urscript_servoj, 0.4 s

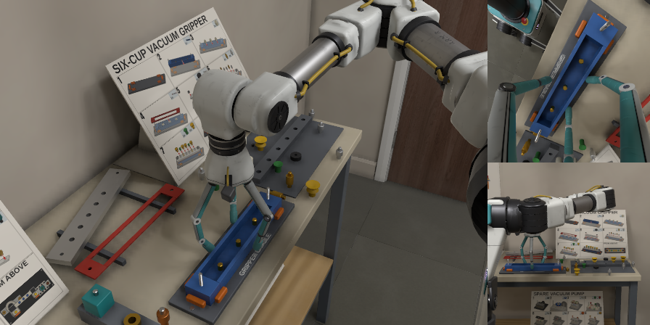R joints 107 51 -103 132 92 -83 81, 474 -156 31, -2 0 -100, 100 -1 -2, 81, tips 0 -47 200, 41 24 200, -40 23 200. Torso joints 254. Base. Camera 149 383 659, 39 -71 -59, -88 -47 -2
servoj([1.8605, 0.8935, -1.7932, 2.3106, 1.5983, -1.4412, 1.4145])
rq_move(137)
set_thumb([0.000, -0.047, 0.200])
set_index([0.041, 0.024, 0.200])
set_middle([-0.040, 0.023, 0.200])
set_torso([0.254])
set_base([0.000, 0.000, 0.0000])

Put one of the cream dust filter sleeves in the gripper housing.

servoj([1.9001, 0.9308, -1.7621, 2.2863, 1.6488, -1.4807, 1.4033])
rq_move(138)
set_index([0.041, 0.023, 0.200])
set_middle([-0.041, 0.023, 0.200])
set_base([0.000, 0.000, 0.0001])
